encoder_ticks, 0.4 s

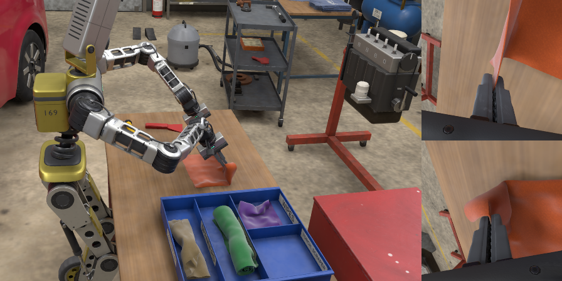R joints 67 30 -81 91 41 -71 151, 574 -106 97, 55 3 -83, -83 -8 -55, 2. L joints 92 31 -112 96 54 -60 -8, 560 127 112, 55 1 -84, -84 -2 -55, 2. Torso joints 434. Base. Camera 67 -1705 1130, 24 84 -49, 97 -23 7
2816,2385,1129,3082,2516,1242,3762,2,3093,2403,778,3146,2659,1370,1960,2,434,0,0,2048

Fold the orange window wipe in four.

2788,2426,1116,3166,2472,1232,3803,0,3087,2418,754,3243,2589,1335,2068,2,433,0,0,2048
